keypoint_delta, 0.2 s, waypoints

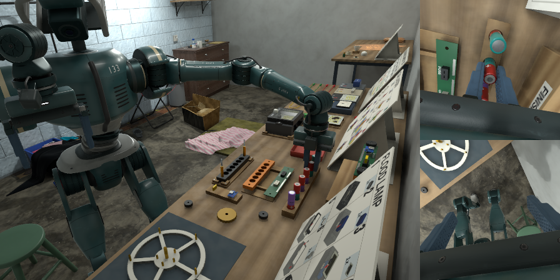R -322 246 495, 0 100 0, -80 0 -59, 110. L 291 474 750, 0 100 0, 83 0 -55, 18. Base. Camera 1328, -3 44 90, 100 6 0

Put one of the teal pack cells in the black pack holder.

R500500500 L495465502484500510515499490 B500500500
